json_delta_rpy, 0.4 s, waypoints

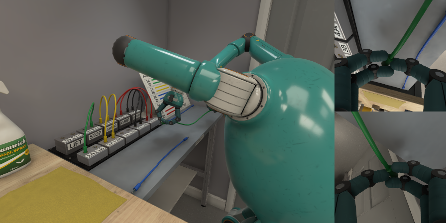R 389 -177 935, 4 -41 -91, 90 -38 21, 0, tips 0 -10 130, 12 10 132, -12 -1 127. L 388 172 938, 3 40 -92, -90 -39 -20, 0, tips 0 9 129, 12 -11 131, -12 -2 126. Base. Camera -200 657 1262, 72 -61 -33, -64 -77 3

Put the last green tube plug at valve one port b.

{"right": {"position": {"x": -0.4, "y": 0.3, "z": 0.3}, "rotation": {"roll": 0.1, "pitch": -0.3, "yaw": 0.5}, "thumb": {"thumb_x": 0.0, "thumb_y": 7.9, "thumb_z": -4.0}, "index": {"index_x": 0.0, "index_y": -15.0, "index_z": -11.0}, "middle": {"middle_x": 0.0, "middle_y": -0.7, "middle_z": 0.1}}, "left": {"position": {"x": -0.5, "y": 0.1, "z": 0.5}, "rotation": {"roll": 0.1, "pitch": 0.2, "yaw": 0.2}, "thumb": {"thumb_x": 0.0, "thumb_y": -8.0, "thumb_z": -6.0}, "index": {"index_x": 0.0, "index_y": 16.0, "index_z": -11.0}, "middle": {"middle_x": 0.0, "middle_y": -4.0, "middle_z": 3.0}}, "base": {"forward": -13.9, "left": 34.4, "turn_left": 12.5}}
